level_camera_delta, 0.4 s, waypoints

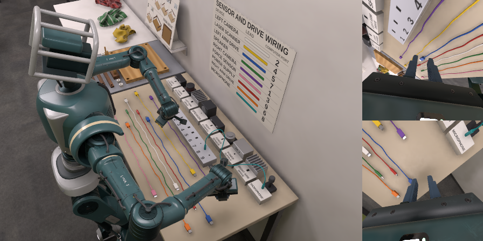R 154 1024 639, 14 96 24, 99 -14 0, 25. L -91 1057 1098, -19 82 55, -61 34 -71, 25. Base. Camera 1167, 0 70 72, 100 0 0

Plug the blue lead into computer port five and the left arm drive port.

R463578477472456510500 L436550559519529556500 B500500500
